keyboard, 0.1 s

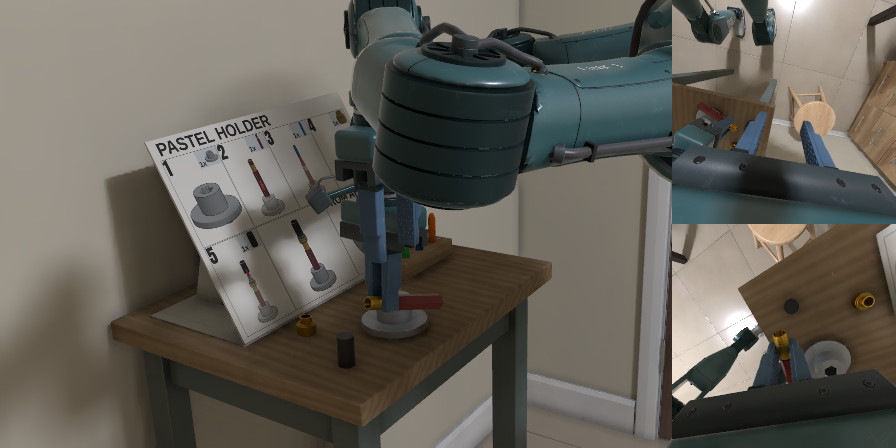R 33 405 948, -4 99 -11, -61 6 79, 16. L 39 272 783, 0 100 0, -61 0 -79, 48. Base. Camera 484, -2 31 95, 100 6 0

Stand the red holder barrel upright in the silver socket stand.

R> r7 w2 k2 q1 j2 x7
